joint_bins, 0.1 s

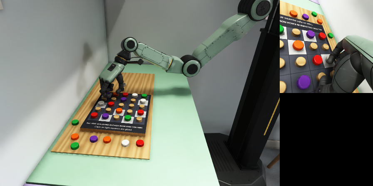R joints -6 40 77 20 -85 -30, 770 153 58, 1 0 -100, 77 64 1, 21, tips 22 29 129, 23 85 130, 8 52 89, -13 49 79. Torso joints 539. Base. Camera 672 979 527, -4 -87 -48, -100 4 1

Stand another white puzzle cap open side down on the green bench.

136 126 131 134 123 120 46 128 128 128 128 128 128 128 128 128 128 128 128 128 128 128 128
